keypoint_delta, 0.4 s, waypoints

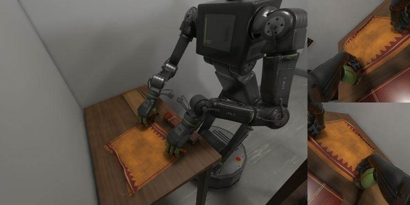R -96 534 536, -1 100 0, -75 -1 -67, 22, tips 14 25 125, 21 62 125, 4 62 125, -13 63 121, -28 65 109. L 21 536 375, -1 100 0, 89 1 47, 11, tips 16 -37 122, 21 -62 124, 5 -64 124, -12 -62 122, -27 -64 109. Base. Camera 549, -8 60 80, 99 14 0

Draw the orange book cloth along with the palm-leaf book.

R500503500487501490511501512t500509499i500491500m500492500r500492500l500492500 L500503500497500499505500503t500499500i500502500m500501500r500502500l500502500 B500500500
